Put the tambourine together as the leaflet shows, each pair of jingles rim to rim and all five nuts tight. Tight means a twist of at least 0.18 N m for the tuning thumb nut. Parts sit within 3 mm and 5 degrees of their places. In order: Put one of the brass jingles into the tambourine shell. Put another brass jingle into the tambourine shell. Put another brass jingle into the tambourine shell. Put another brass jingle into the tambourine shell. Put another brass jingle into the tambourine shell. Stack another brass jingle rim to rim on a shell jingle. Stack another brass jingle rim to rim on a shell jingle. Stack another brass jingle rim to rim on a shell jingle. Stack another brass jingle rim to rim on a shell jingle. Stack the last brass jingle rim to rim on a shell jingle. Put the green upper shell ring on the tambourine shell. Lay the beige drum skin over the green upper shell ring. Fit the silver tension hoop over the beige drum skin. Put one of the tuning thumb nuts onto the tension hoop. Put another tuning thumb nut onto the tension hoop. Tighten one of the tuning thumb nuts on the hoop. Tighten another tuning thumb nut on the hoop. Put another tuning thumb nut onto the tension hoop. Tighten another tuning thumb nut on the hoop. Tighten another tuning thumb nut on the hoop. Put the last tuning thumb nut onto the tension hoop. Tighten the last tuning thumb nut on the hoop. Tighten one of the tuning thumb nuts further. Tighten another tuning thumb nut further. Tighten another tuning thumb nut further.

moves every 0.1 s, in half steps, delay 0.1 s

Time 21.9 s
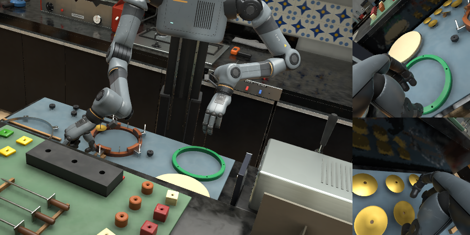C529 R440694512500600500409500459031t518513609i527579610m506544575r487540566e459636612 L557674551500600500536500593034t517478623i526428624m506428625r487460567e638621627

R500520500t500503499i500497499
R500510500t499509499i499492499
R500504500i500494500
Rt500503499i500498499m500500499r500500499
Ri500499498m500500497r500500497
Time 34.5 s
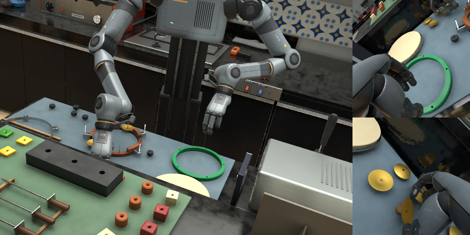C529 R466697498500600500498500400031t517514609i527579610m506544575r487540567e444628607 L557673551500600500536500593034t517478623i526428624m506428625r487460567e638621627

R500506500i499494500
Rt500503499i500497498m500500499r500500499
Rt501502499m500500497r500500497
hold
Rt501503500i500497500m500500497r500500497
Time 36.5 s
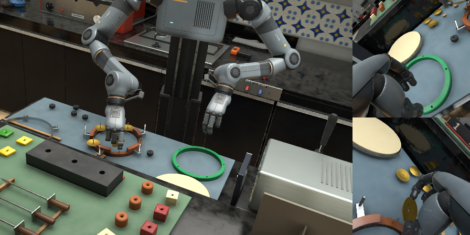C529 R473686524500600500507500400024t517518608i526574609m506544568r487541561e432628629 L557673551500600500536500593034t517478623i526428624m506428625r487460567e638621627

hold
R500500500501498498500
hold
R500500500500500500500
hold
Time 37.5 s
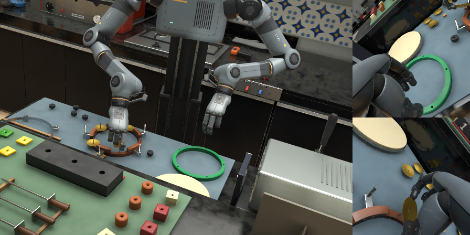C529 R473688526489599500509501400024t517518608i526574609m506544568r487541561e433630629 L557673551500600500536500593034t517478623i526428624m506428625r487460567e638621627

R503498499498500534500
R502500501499500532500
R502500501500500524500
R502500501501498513500
R500500500499498506500
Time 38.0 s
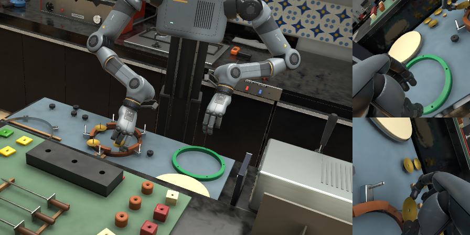C529 R473688526461592499508503400024t517518608i526574609m506544568r487541561e438632624 L557673551500600500536500593034t517478623i526428624m506428625r487460567e638621627

hold
R500500500
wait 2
R501502503
R503504503
R503506503
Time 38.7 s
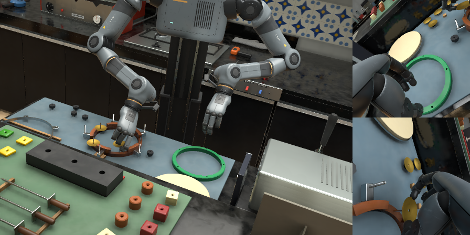C529 R473688526458591499508502400024t517518608i526574609m506544568r487541561e439632623 L557673551500600500536500593034t517478623i526428624m506428625r487460567e638621627

R502510501
R500514500
R500516500
R500522500
R500528500
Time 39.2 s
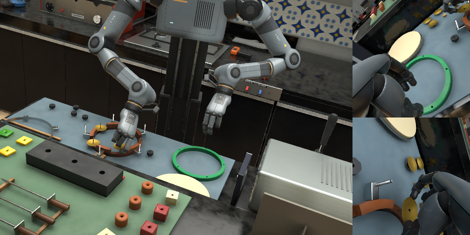C529 R474691526458591499508503400024t517519608i526574609m506544568r487541561e440632623 L557673551500600500536500593034t517478623i526428624m506428625r487460567e638621627

R502524501
R500516500t501502499i500498499r500500499
R500508500t500501500i500499500
R500502500t500499500i500501500r500500501
Rr500500501
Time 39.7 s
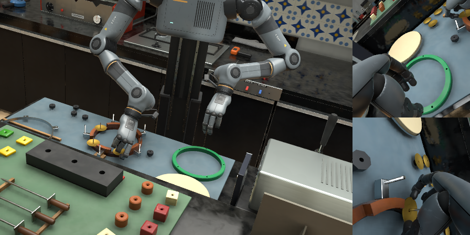C529 R474696526458591499508503400024t517518608i526574609m506544568r487541560e441633623 L557673551500600500536500593034t517478623i526428624m506428625r487460567e638621627

R499498502t500498500i500502500
R499480502t500497500i500503500e490494498
R501456498t500496501i500504501e485490495
R503440484501498494500m500500502r500500501
R509436465503496484500i500501501m500500504r500499503
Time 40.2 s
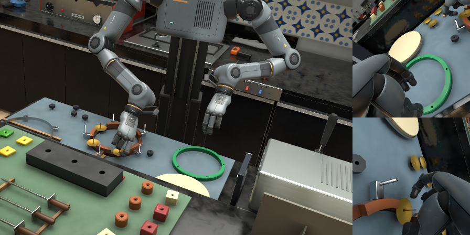C529 R474692526458591499509502400029t517515608i527578609m506544568r487541561e439632623 L557674551500600500536500593034t517478623i526428624m506428625r487460567e638621627

R517458438504492477500m500500505r500499504
R524482412503490473500m500500505r500500504
R527498400503490469500r500500503
R528506403503490469500
R523524420502490472500
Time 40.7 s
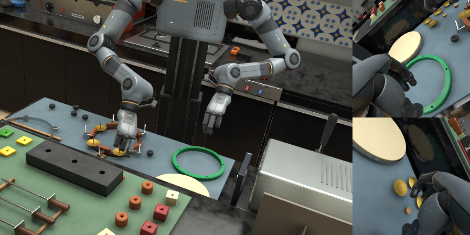C529 R480683508479598499516503401031t517513609i527579610m506544574r487540566e442629611 L557673551500600500536500593034t517478623i526428624m506428625r487460567e638621627

R517538438501492474500
R511542461500494480500
R506536476499496488500
R502522490498498495500
hold
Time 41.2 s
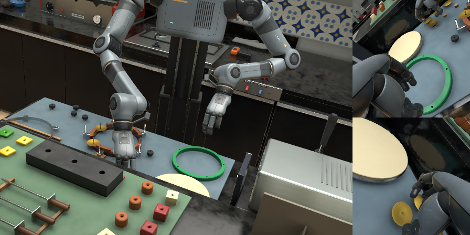C529 R485692492499600501524501403031t517513609i527579610m506544574r487540567e450625599 L557673551500600500536500593034t517478623i526428624m506428625r487460567e638621627

R499502502
hold
hold
hold
R500512500
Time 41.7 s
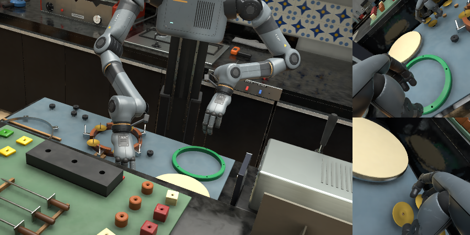C529 R485692492500600500524500403031t517513609i527579610m506544574r487540567e450625598 L557673551500600500536500593034t517478623i526428624m506428625r487460567e638621627

R499524502
R499524502
R500518500t501503499i500497499
R500512500t500509499i499492499
R500506500i499494500
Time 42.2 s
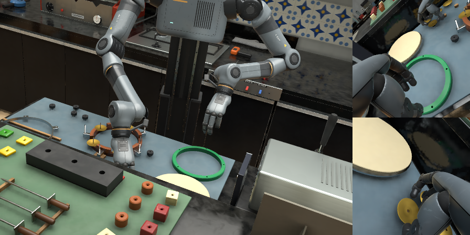C529 R485698492500600500524500403029t517515608i527577610m506544574r487540567e452626598 L557673551500600500536500593034t517478623i526428624m506428625r487460567e638621627

Rt500503499i500498499m500500499r500500499
Ri500498498m500500497r500500497
hold
R500502500m500500497r500500497
R500486500m500500497r500500497
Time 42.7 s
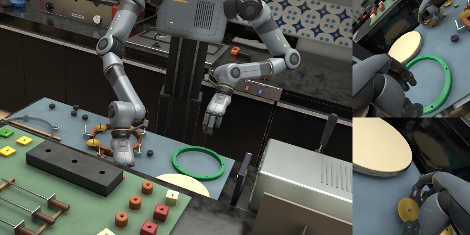C529 R485698492500600500524500403025t517518607i527574608m506544572r487540564e453626598 L557674551500600500536500593034t517478623i526428624m506428625r487460567e638621627

R499466502e478492501
R498444504500496500500t501503500i500497500m500500497r500501498
R500432511500490500500
R505446542501480498500
R509466577503474499500
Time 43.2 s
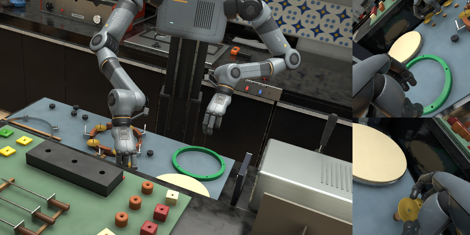C529 R485685494500600499529499404024t517518608i526574609m506544568r487541561e446624599 L557674551500600500536500593034t517478623i526428624m506428625r487460567e638621627

R513484593503472499500
R513494598501470498500
R514500601501470498500
R515502599503470499500
R513502598503470499500
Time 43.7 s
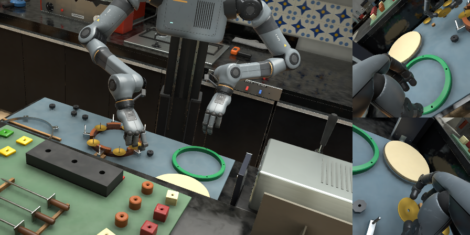C529 R488682520500600499554500416024t517518608i526574609m506544567r487541561e431623615 L557673551500600500536500593034t517478623i526428624m506428625r487460567e638621627

R513504598501470498500
R513514589500472500500
R510522575502476501500
R507524553503482499500
R505524533501490498500
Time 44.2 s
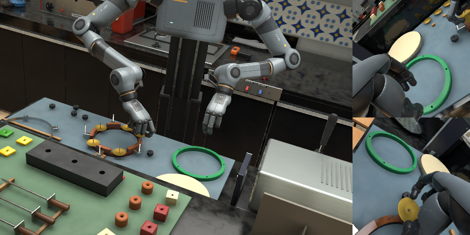C529 R491685543499600500573500432024t517518608i526574609m506544567r487541561e422619628 L557673551500600500536500593034t517478623i526428624m506428625r487460567e638621627

R503516517
hold
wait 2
R498502499
R496504498
R498506499
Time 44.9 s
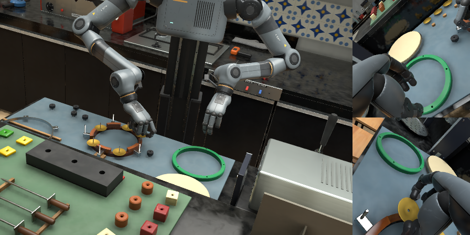C529 R491688546500600500575500434024t517518608i526574609m506544567r487541561e421619631 L557673551500600500536500593034t517478623i526428624m506428625r487460567e638621627

R500510500
R500512500
R500516500
R500522500
R500528500
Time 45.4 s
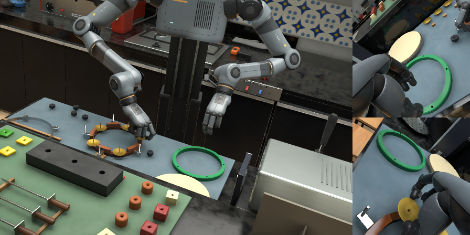C529 R491691546500600500575500434024t517518608i526574609m506544567r487541561e422620631 L557673551500600500536500593034t517478623i526428624m506428625r487460567e638621627

R500524500
R500516500t500504499i500497499r500500499
R502508501t500502500i500499500m500500501r500500501
R502504501t500498501i500502501m500500505r500499504
Rt500495501i500504501m500500506r500500506
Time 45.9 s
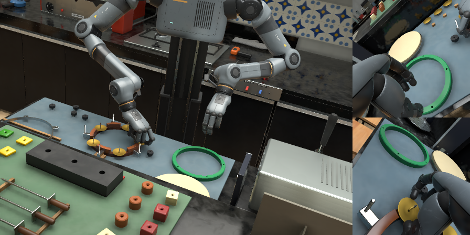C529 R491697546500600500575500434024t517518608i526575609m506544568r487541560e424622631 L557673551500600500536500593034t517478623i526428624m506428625r487460567e638621627

R497498501i500505501m500500506r500499505
R497480501
R498458499i500501500
R490440493500504500500
R475434482502508501500
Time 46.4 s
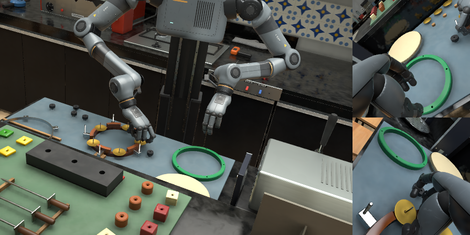C529 R491692546500600500575500434031t517514609i527579610m506544575r487540567e422620631 L557674551500600500536500593034t517478623i526428624m506428625r487460567e638621627

R448454465502512501500
R425482453500516500500
R416496447500518500500
R415500446500518500500
R413500445500518500500
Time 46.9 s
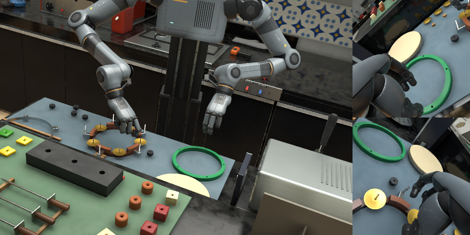C529 R476682536500600500566500425031t517514609i527579610m506544575r487540567e417613629 L557673551500600500536500593034t517478623i526428624m506428625r487460567e638621627

R415500446500520500500
R416500447500520500500
R416500447499518502500
R415500446499518502500
R415500446500518500500
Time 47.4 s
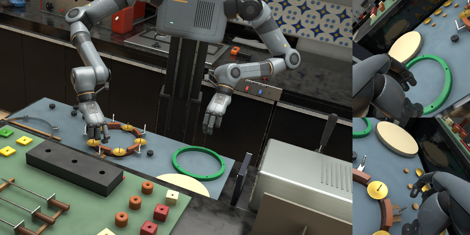C529 R452682521500600500552500414031t517514609i527579610m506544575r487540567e415609624 L557673551500600500536500593034t517478623i526428624m506428625r487460567e638621627

R415500446500518500500
R415500446499518502500
R415504446499518502500
R418510448499518502500
R433528459499518502500
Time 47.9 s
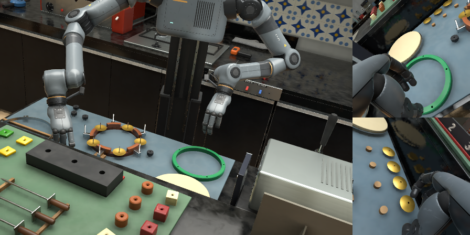C529 R428683506501600501536500407031t517514609i527579610m506544575r487540567e418608613 L557673551500600500536500593034t517478623i526428624m506428625r487460567e638621627

R450546469499516502500
R467546481499510502500
R481536489499506502500
R494520495
R496508498
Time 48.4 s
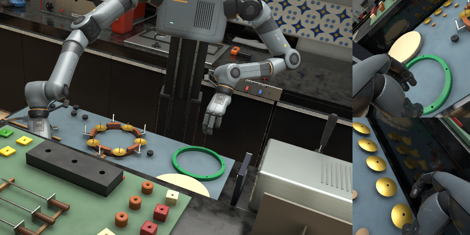C529 R416692499501600500525500403031t517514609i527579610m506544575r487540567e427611602 L557673551500600500536500593034t517478623i526428624m506428625r487460567e638621627

hold
hold
R500512500
R500522500
R502524501
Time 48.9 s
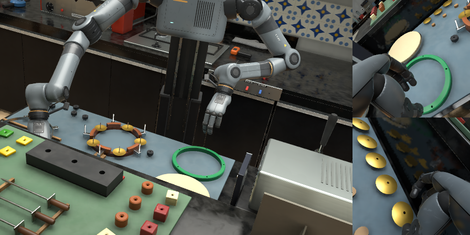C529 R415694499500600499524499403031t517514609i527579610m506544575r487540567e428611601 L557673551500600500536500593034t517478623i526428624m506428625r487460567e638621627

R502520501t501503499i500497499
R500514500t500508499i499491499
Ri500497500
Rt500503499i500498499m500500498r500500498
Ri500498498m500500497r500500497
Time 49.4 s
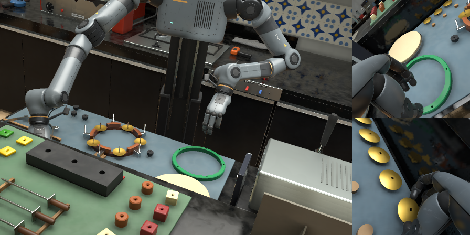C529 R416698499500600500524500403025t517518608i527575610m506544575r487540567e432612598 L557673551500600500536500593034t517478623i526428624m506428625r487460567e638621627

R500504500t501502499i500496498m500500497r500500497
R500500500i500497499m500500497r500500497
R500484500m500500497r500500497
R500462500m500500497
R502436505m500500497r500501498e452478538
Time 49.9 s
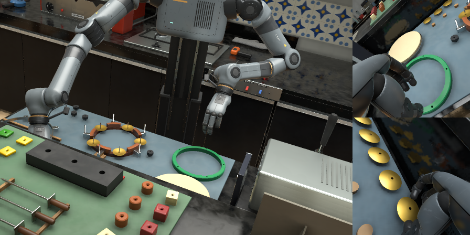C529 R416697499500600500524500403024t517518608i527574608m506544570r487540562e431612599 L557674551500600500536500593034t517478623i526428624m506428625r487460567e638621627

R507422514e445472550
R523444547e443480573
R540470577500502500500
R550488593
R553496596
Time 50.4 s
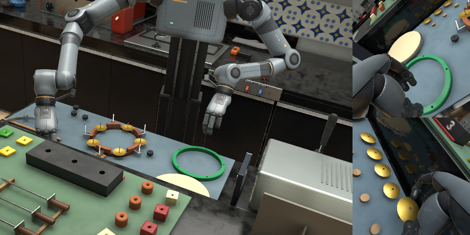C529 R420683508499600500524500403024t517518607i527574609m506544567r487541560e416607616 L557674551500600500536500593034t517478623i526428624m506428625r487460567e638621627

R553500596
R551500595502500496500
R550500595
R550500595
R551502595
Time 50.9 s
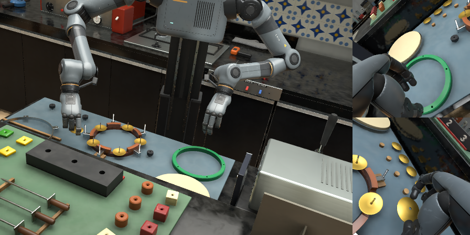C529 R434682534500600500523500403024t517518607i527574609m506544567r487541560e410605641 L557674551500600500536500593034t517478623i526428624m506428625r487460567e638621627

R550504593500502500500
R547512587
R541522575
R529528552
R518528532
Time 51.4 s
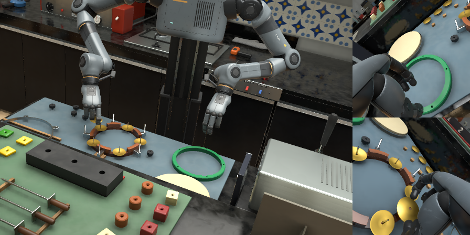C529 R447685560500600500522500403024t517518607i526574609m506544567r487541560e415606663 L557673551500600500536500593034t517478623i526428624m506428625r487460567e638621627

R509518515
hold
hold
hold
R500502504
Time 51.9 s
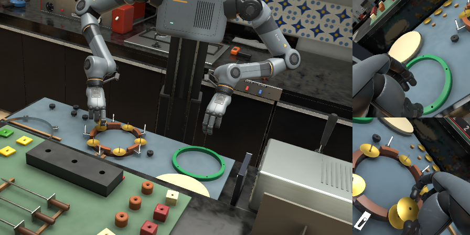C529 R449689563500600500522500403024t517518607i526574609m506544567r487541560e416608665 L557673551500600500536500593034t517478623i526428624m506428625r487460567e638621627

R499504506
R498506504
R499508502
R500510500
R500512500
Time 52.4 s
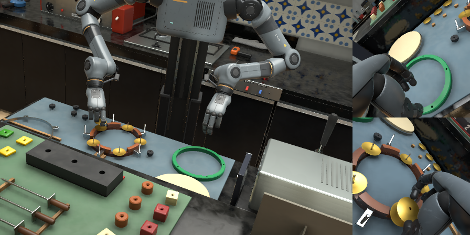C529 R449690564500600500523500403024t517518607i526574609m506544567r487541560e416608665 L557673551500600500536500593034t517478623i526428624m506428625r487460567e638621627

R500514500
R502516501
R502518501
R499518502i500498500
R499510502t500501500i500499500
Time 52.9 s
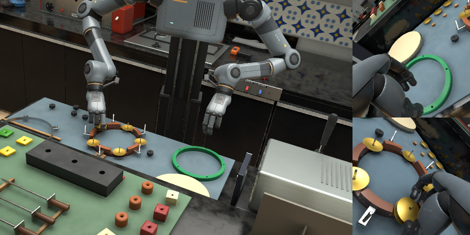C529 R449694563500600500522500403024t517519607i527574609m506544567r487541560e418611665 L557673551500600500536500593034t517478623i526428624m506428625r487460567e638621627

R500504500t500499500i500501500
R500502500t500498500
R500496500t500497500i500503500
R500478500t500497501i500503501
R499458497500502500500t500497502i500503502m500500501r500500501
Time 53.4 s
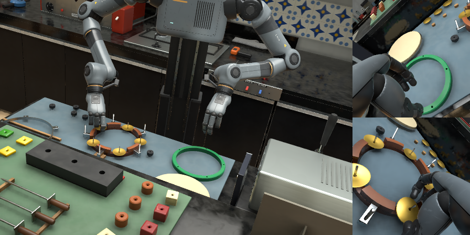C529 R449695563500600500523500403026t517517607i527576609m506544567r487541560e418611665 L557673551500600500536500593034t517478623i526428624m506428625r487460567e638621627

R495444482500514500500i500502501m500500504r500499503
R491440461500526500500m500500505r500499505
R486460433500540500500t500499500m500500505
R480484408500550500500r500500503
R476498397502552501500m500500502
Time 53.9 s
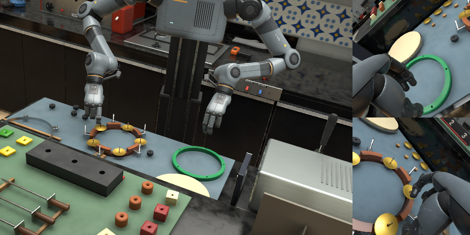C529 R447683555500600500504500400031t517514609i527579610m506544572r487540565e420614663 L557673551500600500536500593034t517478623i526428624m506428625r487460567e638621627

R476502397501552503500e549566410
R478500398499554502500m500500501r500500501e551554402
R478500398499554502500e554544395
R478500398499554502500e554532389
R478500398499554502500e555516382
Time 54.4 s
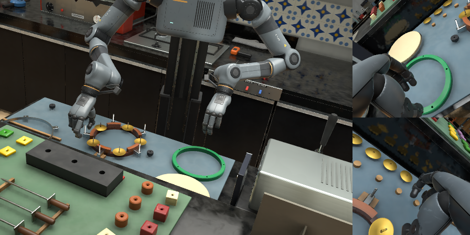C529 R440682527501600501454501411031t517514609i527579610m506544575r487540567e433631638 L557674551500600500536500593034t517478623i526428624m506428625r487460567e638621627

R478504398499554502500e557500379
R478510402498554504500e558484377
R481528419500550504500
R486544439499542502500
R491546461499532502500
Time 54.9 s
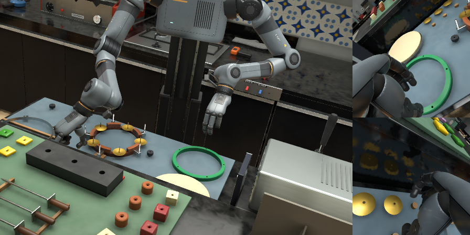C529 R434685501501600501417501445031t517514609i527579610m506544575r487540567e449630606 L557674551500600500536500593034t517478623i526428624m506428625r487460567e638621627

R495536478499520502500
R495520491
R498506499499502502500
R499502502
hold
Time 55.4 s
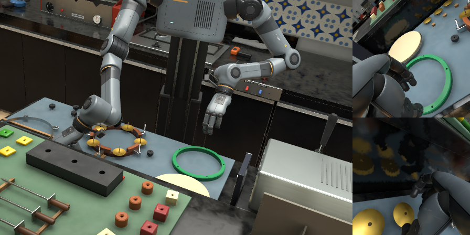C529 R433693496500600501409500460031t517514609i527579610m506544575r487540567e457625594 L557674551500600500536500593034t517478623i526428624m506428625r487460567e638621627

R500502500
R500512500
R499524502
R499524502
R500518500t500503499i500497499
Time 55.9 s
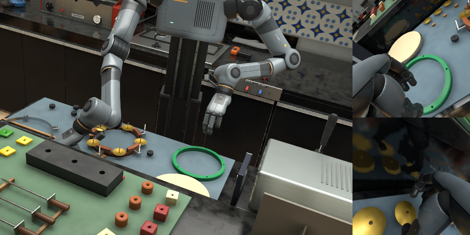C529 R433696496500600501409500459031t517514609i527579610m506544575r487540567e458624594 L557673551500600500536500593034t517478623i526428624m506428625r487460567e638621627

R500512500t500508499i499491499
Rt500509499i499494500
Rt501503499i500497499m500500499r500500499
Rm500500497r500500497
R499504502t501502499i500497499
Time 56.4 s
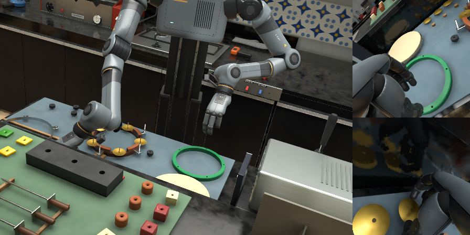C529 R433699496500600500409500459023t517519608i526574610m506544575r487540567e459624593 L557673551500600500536500593034t517478623i526428624m506428625r487460567e638621627

R500500500i500497499m500500497r500500497
R500484500m500500497r500500497
R499464502
R499442502t500503499i500497499m500500497r500501498
R503430508
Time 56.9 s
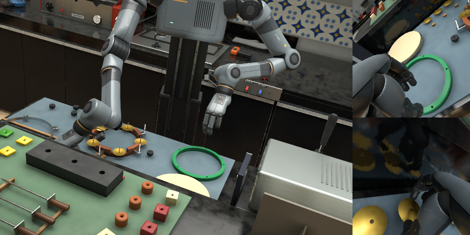C529 R433693496500600500409500459023t517519608i526573609m506544569r487540562e456625596 L557674551500600500536500593034t517478623i526428624m506428625r487460567e638621627

R516440538
R529462572500502500500m500500499r500501499e475540576
R533482592
R536496595
R536502595
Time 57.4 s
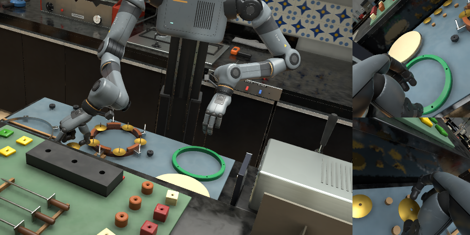C529 R439682512500600499408499460023t517519607i526573609m506544567r487542560e451635615 L557673551500600500536500593034t517478623i526428624m506428625r487460567e638621627

R535506593
R533516583503502499500
R529524572e503512563
R523530552
R512528532
